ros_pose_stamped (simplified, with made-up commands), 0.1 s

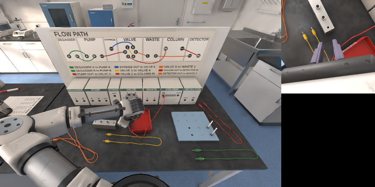R 641 114 113, 28 43 -86, 93 -35 13, 26. Base. Head 0 41. Camera 254 0 665, 75 0 -66, 0 -100 0
pose: {position: {x: 0.6413, y: 0.1137, z: 0.1132}, orientation: {x: -0.783, y: -0.564, z: -0.246, w: 0.095}}
gripper: {position: 0.0260}
base: {forward: 0.0000, left: 0.0000, turn_left: 0.000}
head: {pan: -0.001, tilt: 0.716}

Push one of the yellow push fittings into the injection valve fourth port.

pose: {position: {x: 0.6220, y: 0.1472, z: 0.0901}, orientation: {x: -0.734, y: -0.624, z: -0.245, w: 0.109}}
base: {forward: 0.0003, left: 0.0000, turn_left: 0.000}
head: {pan: 0.002, tilt: 0.716}
